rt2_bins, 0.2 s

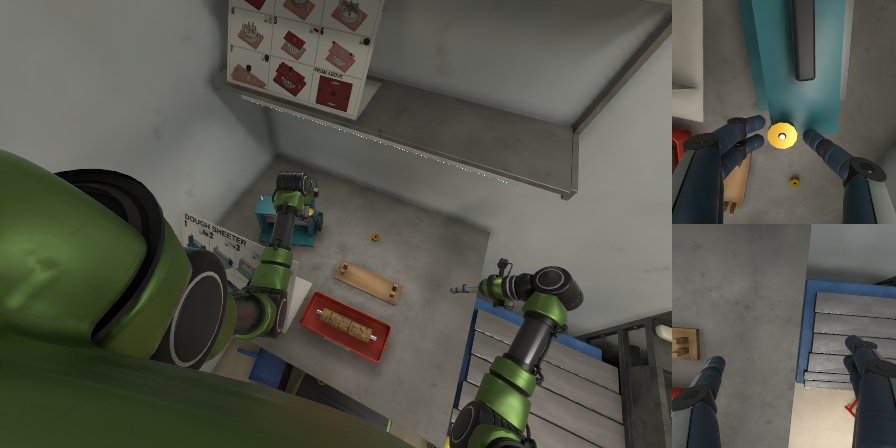R 518 -239 1029, 17 0 -98, 17 -98 3, 126, tips 0 -75 146, 12 74 147, -12 74 147. L 572 368 1023, 1 0 -100, 99 14 1, 41, tips 0 30 145, 12 -29 146, -12 -29 146. Base. Head 26 57. Camera 97 31 1834, 49 24 -84, 44 -90 0

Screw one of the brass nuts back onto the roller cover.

0 128 128 128 128 128 128 0 128 128 128 128 128 128 128 128 128 128 128 128 128 128 128 188 128 124 128 128 132 128 128 132 128 128 128 128 128 128
